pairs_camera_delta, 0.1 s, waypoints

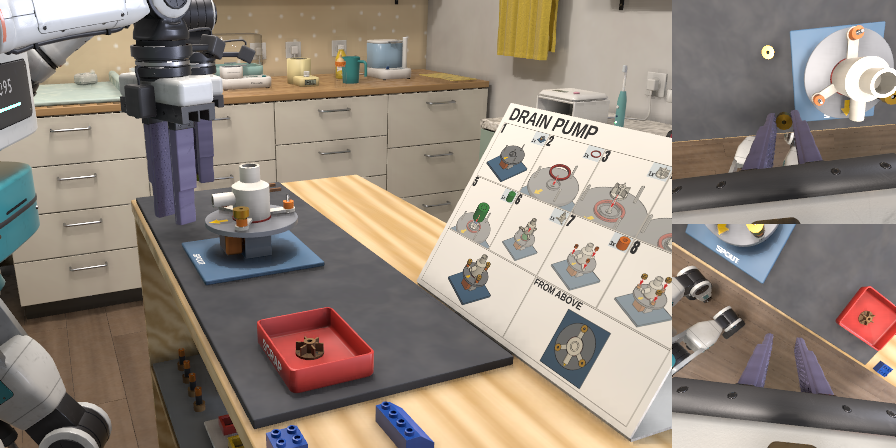R -203 -18 851, 0 95 32, 74 21 -64, 34. L -225 -87 1152, 1 95 32, 45 28 -85, 23. Camera 416, 0 -95 -32

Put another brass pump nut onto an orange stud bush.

R: position x=+1 y=+0 z=+0 rotation rx=-0.1 ry=+0.4 rz=+0.2 | L: position x=+6 y=-3 z=-9 rotation rx=+0.0 ry=-12.4 rz=-4.2 grip=-23
